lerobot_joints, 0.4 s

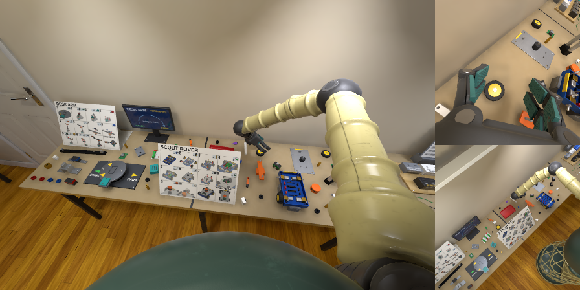R joints 93 31 41 81 73 80 -39, 801 -428 870, -1 -70 -72, -99 -8 9, 80. Torso joints 827. Base. Camera 129 -14 1674, 66 -12 -74, -18 -98 0
{"j1.pos": 93.5, "j2.pos": 31.2, "j3.pos": 40.9, "j4.pos": 80.8, "j5.pos": 73.1, "j6.pos": 79.6, "j7.pos": -38.6, "grip.pos": 72, "t1.pos": 826.7, "forward.pos": 0.0, "left.pos": 0.0, "turn_left.pos": 0.0}

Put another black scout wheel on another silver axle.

{"j1.pos": 90.1, "j2.pos": 29.2, "j3.pos": 41.1, "j4.pos": 76.1, "j5.pos": 72.0, "j6.pos": 78.3, "j7.pos": -32.3, "grip.pos": 72, "t1.pos": 826.9, "forward.pos": 0.0, "left.pos": 0.0, "turn_left.pos": 0.0}
